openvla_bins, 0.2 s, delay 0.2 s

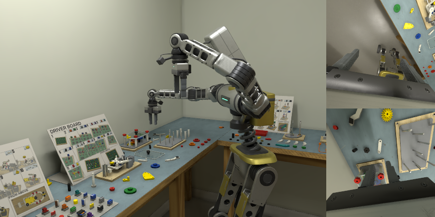R -69 101 2112, 3 98 19, 87 7 -48, 29. L 70 -68 1244, 3 98 19, -17 -18 97, 110. Base. Camera 629, -2 -98 -19

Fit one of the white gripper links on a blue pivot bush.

127 128 127 128 128 128 67 128 128 128 128 128 128 255 127 128 128
